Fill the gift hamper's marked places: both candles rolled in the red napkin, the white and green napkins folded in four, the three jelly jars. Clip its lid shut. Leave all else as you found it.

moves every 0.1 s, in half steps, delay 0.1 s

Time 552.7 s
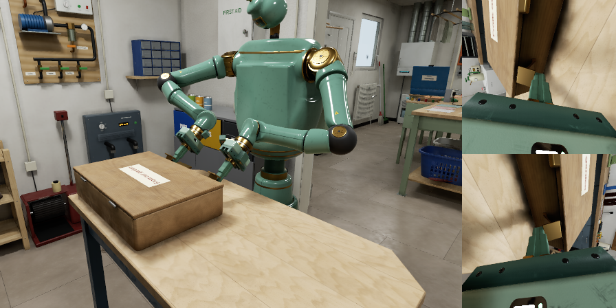C517 R447588523444564448453424456000e431520596 L491588476444564448547576544000e585551469

R492486494 L493486495
R494488493 L495488495
R495492495 L495490495
R497494495 L495494497
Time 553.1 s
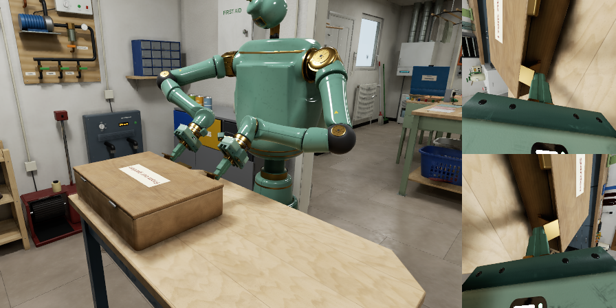C517 R446586522444565448453424456000e430518596 L490586475444564448547576544000e584550468

R497494497 L497496497
R498496498 L498496498
hold
hold
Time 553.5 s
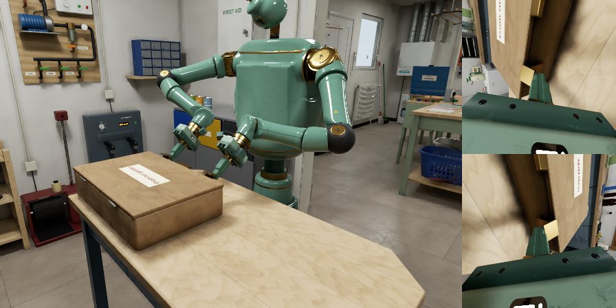C517 R445585521444565448453424456000e430517596 L489585474444564448547576544000e583549468

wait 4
R502500502
hold
hold
R500500500
hold
R500498500 L500498498
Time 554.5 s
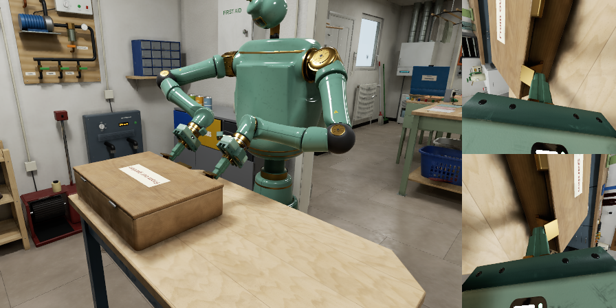C517 R445585521444564448453424456000e430517596 L489585474444564448547577544000e583549468

R498496498
R497496497 L499496496
R495496497 L497496497
R497496497 L497496495e496492493
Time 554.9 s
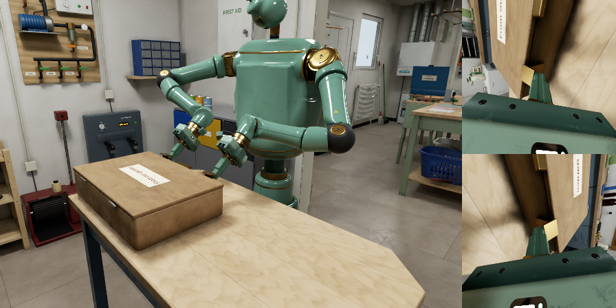C517 R445585521444564448453424456000e430517596 L489585474444564448547577544000e583549467

R495496497 L497496497
R497496495 L497496497
R495496495 L495496497
R497496497 L495496497
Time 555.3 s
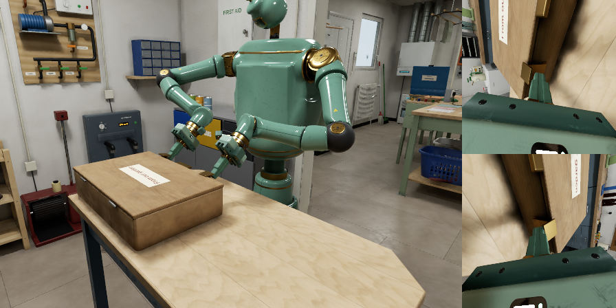C517 R443584519444564448453424456000e430516596 L488584473444564448547577544000e582548466

R498496498e499492496 L495496497
R498496498e499492496 L497496497
R497496497e500494498 L497496497
R497496497e500496498 L497498497
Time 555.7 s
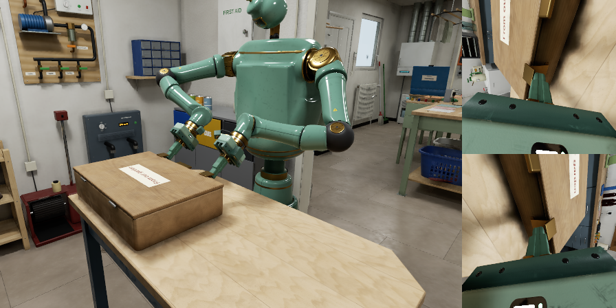C517 R443584519444564448453424456000e430515595 L487583472444564448547576544000e581548466

R497498497 L495498497
R495498497 L495498495
R495498497 L495496495
R495498495 L492496494500500502500
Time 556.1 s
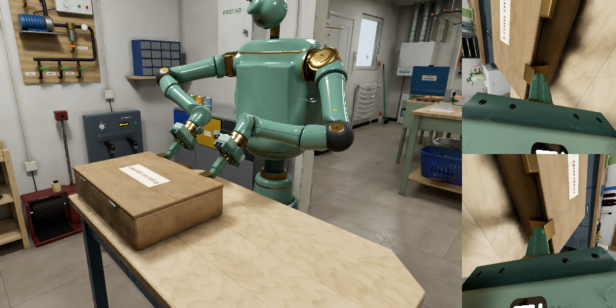C517 R442583518445565448453424456000e430515595 L487583472444565448547576544000e581548466

R493496495 L492494492
R490496494
R491498496498500502500 L491494496
R491498498
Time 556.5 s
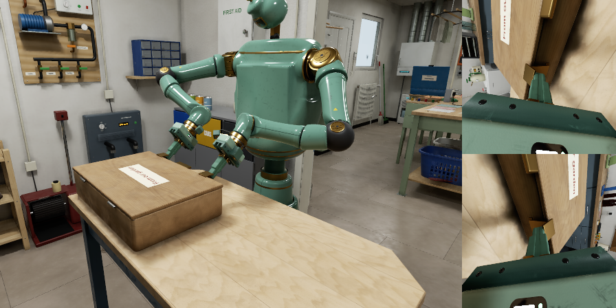C517 R442583518445565448453424456000e430514595 L486583471444565448547576545000e581547466

hold
hold
R498498500 L498496500
R501498504 L501496504
R506498509 L506496507
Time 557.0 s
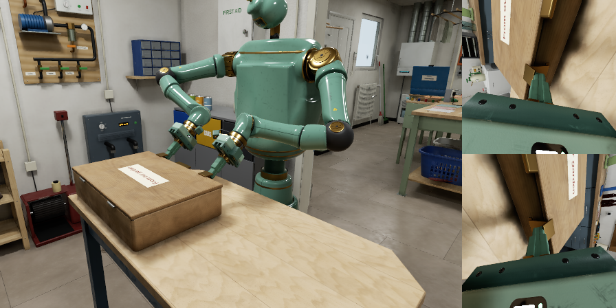C517 R442583518444564447453423456000e430514595 L486583471444565448547576545000e581547466

R511496512 L511494512
R518496516 L516492517
R520500518 L520496518
R518500518 L520500518500498500500
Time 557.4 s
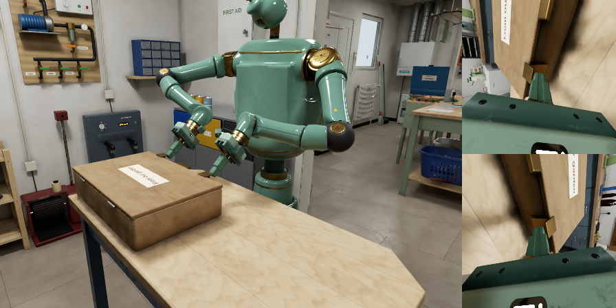C517 R444583520444564447453423456000e430515596 L488582473444564448547577544000e582548466

R520500518502500498500 L520500518500498498500
R523496521505500493500e498494502 L521496520503500495500
R524488523508502490500 L525492519506500492500
R522482524511502487500 L527484519508500490500
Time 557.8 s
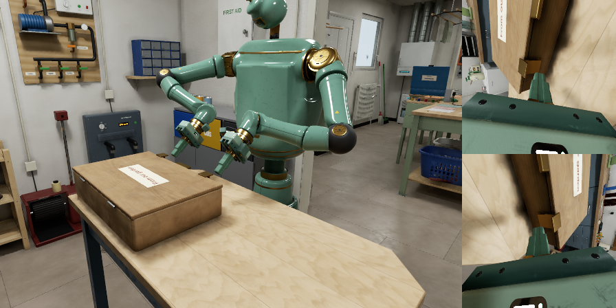C517 R448582524446567448451425455000e430516597 L492582477445566449548575546000e584550468

R521478522511500487514 L529478518510500490514
R519472520512500489512 L526474515510500490512e501492494
R517470521512500489511 L525472511508500490509
R512470516511500487500 L522472507508500490500
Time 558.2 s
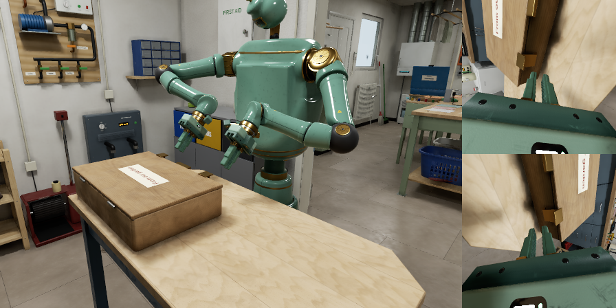C517 R453577529453576455444435448016e428510599 L499577481451574454554567551023e585549467

R507472513511500487519 L518470506510500490512
R503470514511500487500 L517468504510500490500
R503466514511500487511 L517468502510498490511
R503464512511500487500 L518466500508498490500
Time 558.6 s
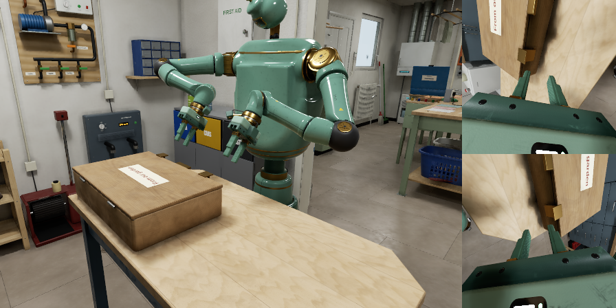C517 R454571532459583461439444444046e427505601 L502571482455580459558561555046e585547466

R501464512512500489512 L516464498508500490512
R498466511510500490500 L514464497508500492500
R499468506508500490512 L511468495506500492512
R499474504506500492500 L509474494505500493500
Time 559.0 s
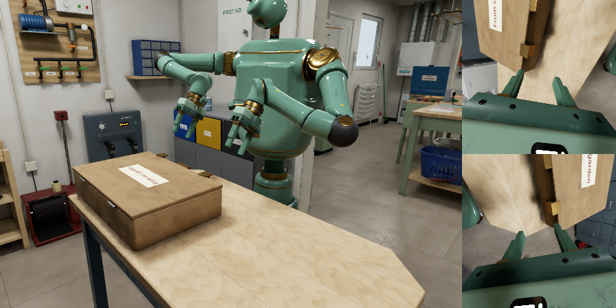C517 R454564534467588468435453440070e426497604 L506564481461584464561554558070e583543463

R497480505505500495500 L505482497505500495500
R498490502503500497500 L503490497
hold
L500498500
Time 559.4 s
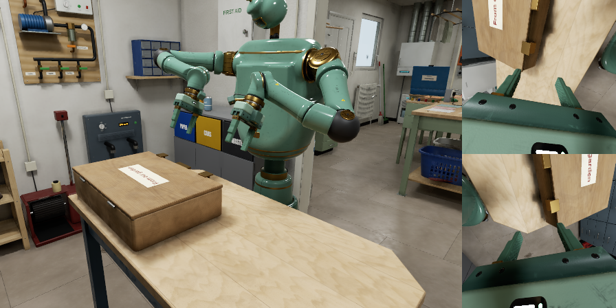C517 R454561535470591470434458438070e426494606 L507561481463587466563550560070e582539460

hold
hold
hold
hold
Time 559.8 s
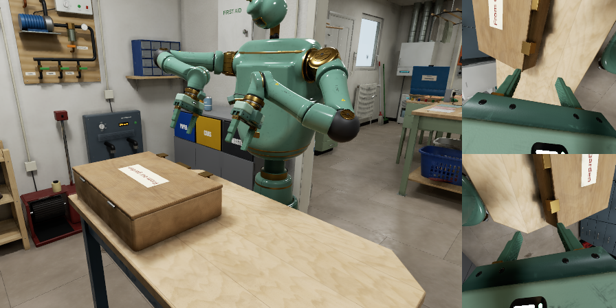C517 R454561535470591470434458438070e426494606 L506561481463587466563550560070e581539460

hold
hold
hold
hold
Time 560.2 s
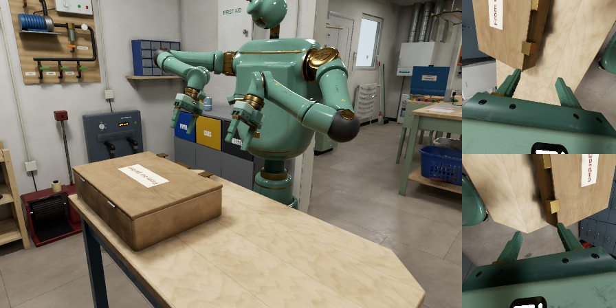C517 R454561535469591470434458438070e426494606 L506561481463587466563550560070e581539460

done
